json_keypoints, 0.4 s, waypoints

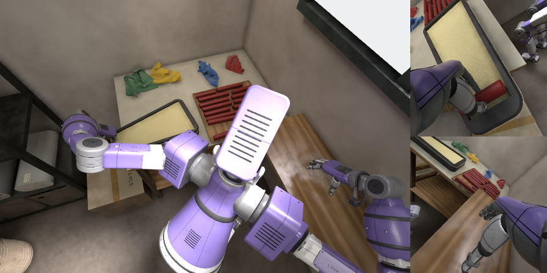R 331 -270 253, 0 0 -100, 47 88 0, 96, tips 15 -12 123, 21 106 124, 4 106 125, -13 107 122. L -33 632 85, -31 16 -94, -85 40 35, 10, tips 15 -30 124, 15 -65 125, 7 -45 63, -10 -42 56. Base. Camera -137 -63 1006, 41 30 -86, 60 -80 0
{"right": {"points": [331.0, -270.5, 372.6, 303.8, -321.8, 252.6, 357.9, -219.2, 252.5], "thumb": [14.9, -12.0, 123.1], "index": [21.1, 105.7, 124.2], "middle": [4.0, 106.2, 125.3], "ring": [-12.5, 106.7, 121.6]}, "left": {"points": [4.1, 613.0, 197.6, -45.8, 637.7, 90.3, -20.2, 625.5, 79.8], "thumb": [15.3, -29.7, 124.1], "index": [15.1, -65.2, 125.3], "middle": [6.6, -44.7, 62.9], "ring": [-9.9, -42.5, 55.9]}, "base": [0.0, 0.0, 0.000]}

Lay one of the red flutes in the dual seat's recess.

{"right": {"points": [331.1, -270.4, 372.4, 303.9, -321.7, 252.5, 358.0, -219.1, 252.4]}, "left": {"points": [-0.5, 613.8, 188.9, -46.1, 636.5, 79.8, -29.1, 628.4, 72.9], "thumb": [16.2, -38.4, 121.4], "index": [17.0, -56.2, 122.5], "ring": [-9.9, -42.0, 56.2]}, "base": [0.0, -0.1, 0.000]}
